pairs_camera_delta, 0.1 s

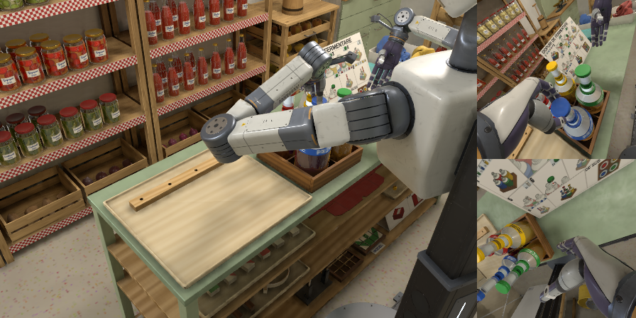R 487 -300 1541, -48 76 -44, -2 50 87, 96, tips 15 -12 123, 21 106 124, 4 106 125, -13 107 122, -28 104 102. L 247 -184 1337, 19 76 62, 4 63 -78, 37, tips 14 -20 124, 23 -73 126, 5 -70 125, -10 -44 56, -22 -42 51. Base. Camera 963, 0 -80 -61

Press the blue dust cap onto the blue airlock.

R: position x=+0 y=+0 z=+0 | L: position x=+0 y=+2 z=+2 rotation rx=+0.1 ry=+0.0 rz=+0.0 grip=-15 thumb thumb_x=+3 thumb_y=-36 thumb_z=-12 index index_x=-3 index_y=+22 index_z=-6 middle middle_x=+0 middle_y=+15 middle_z=-6 ring ring_x=-1 ring_y=+0 ring_z=-1 little little_x=+0 little_y=+0 little_z=+0 | base forward=+0 left=+0 turn_left=+0.0
